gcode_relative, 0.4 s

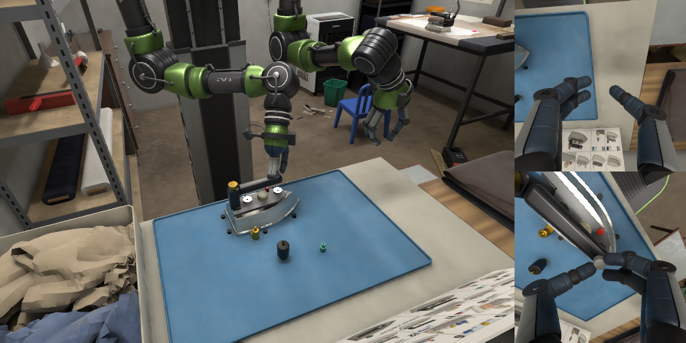R 379 43 930, -5 4 -100, -81 59 6, 7, tips 0 -14 129, 12 12 130, -12 9 129. L 419 329 993, 0 -1 -100, 15 99 -1, 25, tips 0 22 145, 12 -21 147, -12 -21 146. Base. Camera 975 -220 1419, -76 26 -59, 36 93 -4

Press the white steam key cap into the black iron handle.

T1 G91 G1 X0.0 Y0.0 Z-1.0 A0.0 B0.0 C0.0 S0.0
